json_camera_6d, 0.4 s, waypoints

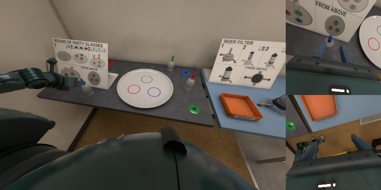R 590 40 323, 0 65 76, 97 17 -15, 110. L -369 -73 550, 10 -7 99, 99 11 -10, 44. Base. Camera 503, 0 -65 -76
{"right": {"position": [0.590, 0.040, 0.323], "rotation": [0.228, -0.737, 0.637, 0.974, 0.172, -0.149], "gripper": 0.110}, "left": {"position": [-0.369, -0.073, 0.550], "rotation": [0.101, -0.992, -0.076, 0.989, 0.108, -0.097], "gripper": 0.044}, "base": [0.000, 0.000, 0.000]}

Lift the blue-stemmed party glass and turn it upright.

{"right": {"position": [0.590, 0.040, 0.323], "rotation": [0.228, -0.737, 0.637, 0.974, 0.172, -0.149], "gripper": 0.110}, "left": {"position": [-0.367, -0.077, 0.597], "rotation": [0.101, -0.992, -0.077, 0.990, 0.108, -0.096], "gripper": 0.044}, "base": [0.000, 0.000, 0.000]}
